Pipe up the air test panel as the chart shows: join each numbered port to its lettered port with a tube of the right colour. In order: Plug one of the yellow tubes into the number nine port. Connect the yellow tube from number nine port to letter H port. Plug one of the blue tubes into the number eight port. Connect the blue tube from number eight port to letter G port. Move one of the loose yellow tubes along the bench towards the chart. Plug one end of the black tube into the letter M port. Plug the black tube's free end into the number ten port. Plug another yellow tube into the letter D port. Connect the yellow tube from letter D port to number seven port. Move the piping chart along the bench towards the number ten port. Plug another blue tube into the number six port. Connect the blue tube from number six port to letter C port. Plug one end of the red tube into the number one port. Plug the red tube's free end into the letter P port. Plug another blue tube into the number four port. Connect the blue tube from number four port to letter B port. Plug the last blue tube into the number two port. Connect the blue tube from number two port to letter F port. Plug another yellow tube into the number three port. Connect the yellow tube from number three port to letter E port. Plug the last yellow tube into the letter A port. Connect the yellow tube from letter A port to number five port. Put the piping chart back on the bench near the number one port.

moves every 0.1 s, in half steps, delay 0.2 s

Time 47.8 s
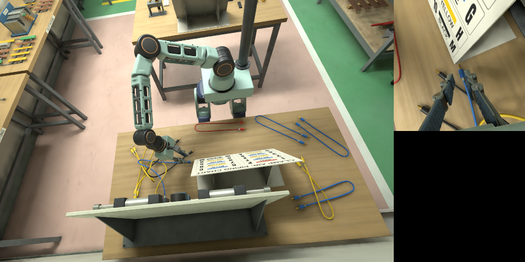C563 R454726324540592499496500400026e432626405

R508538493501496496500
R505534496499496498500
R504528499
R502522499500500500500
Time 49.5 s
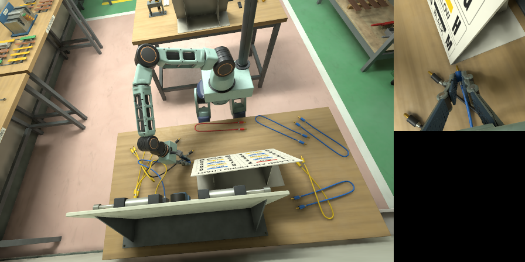C563 R456736323542591500499500400013e430632401

R495442498501518496500
R494444494501530496500
R490460491499536498500
R491480492499536498500
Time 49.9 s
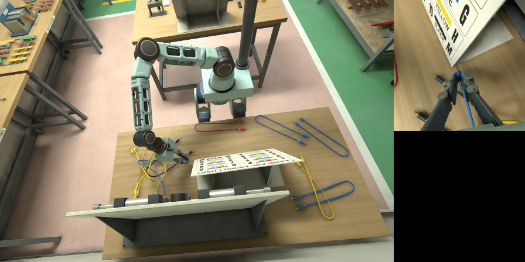C563 R455726322543590495488500401013e431628405

R492494490499534498500
R492498488499536498500
R491498486500536500500
R490492484500536500500
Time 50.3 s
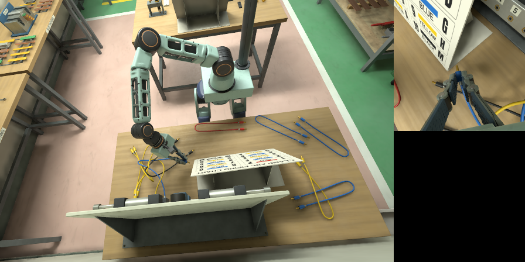C563 R454722320541589483462500407013e433622411

R490484478499536498500
R490476472499536498500
R490464459497536499500
R488452447497536499500
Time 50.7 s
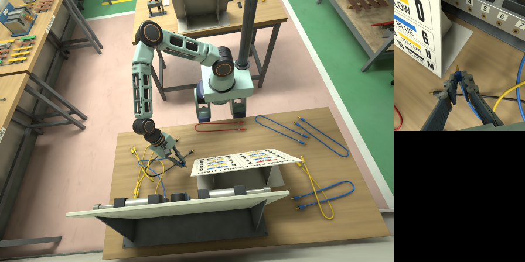C563 R452720316536589472439500421013e436617413

R483446438497536499500
R480442431497536499500
R476446430497536499500
R474448431497536499500
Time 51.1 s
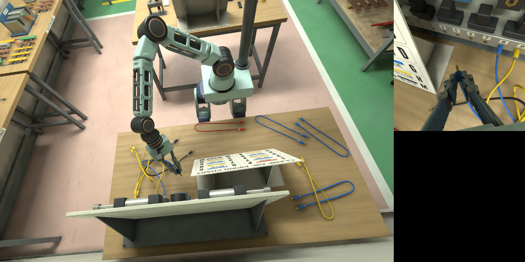C563 R448709304528588462419500441013e442610410

R474450443498536501500
R477450457498538501500
R483456474498536501500
R483460482498536501500
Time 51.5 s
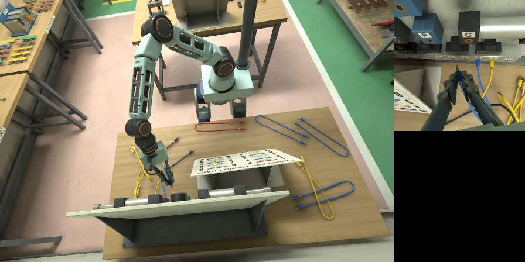C563 R443697290517587455406500465013e449605402

R488472477498530501500
R496484470498522501500e518494479
R499494477
R499498492500504500500
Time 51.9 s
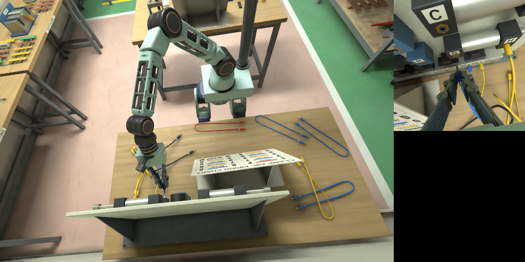C563 R440690285506587450401500488013e458599400

hold
hold
hold
hold
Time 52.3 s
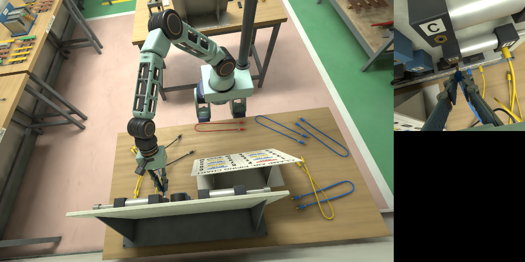C563 R440690283504587450400500492013e459599398

hold
hold
R500502494
R502506489
R502504487
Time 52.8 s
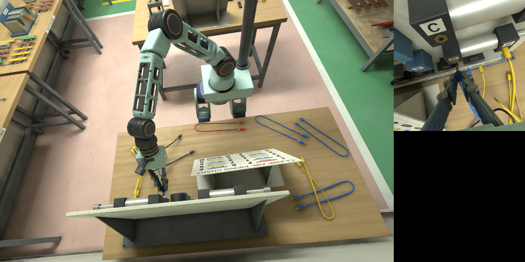C563 R440690283504587450400500492013e459599398

R502500487
R501500489
R502502489
R502498482
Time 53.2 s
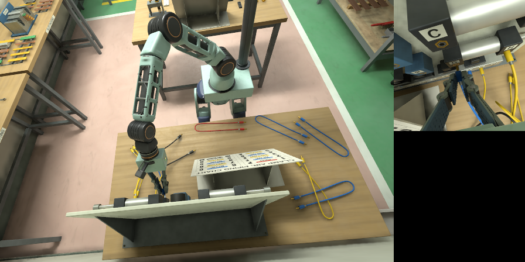C563 R441690281504587450400500491013e458601396

R502496476
R502494470
R504492467
R502494468
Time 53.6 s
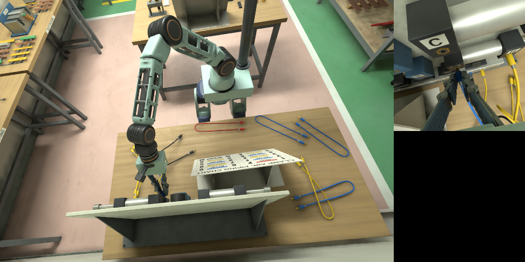C563 R441690278505587451400500492013e458602393

R501496478
R500498494
R499502503
R500502506
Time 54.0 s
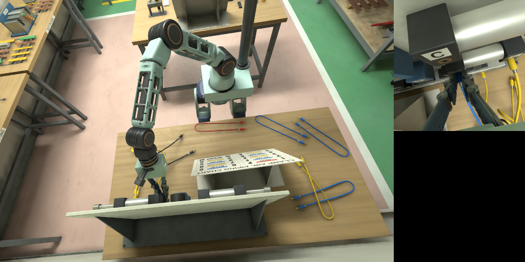C563 R441690276505588452400501492013e458603390

R498502507
hold
R500500506
hold
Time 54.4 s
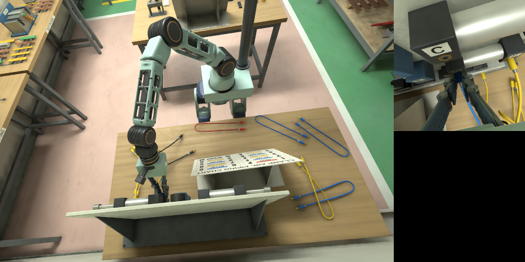C563 R441690276504586449400500492013e458602393

hold
R498500507503500501513
hold
hold
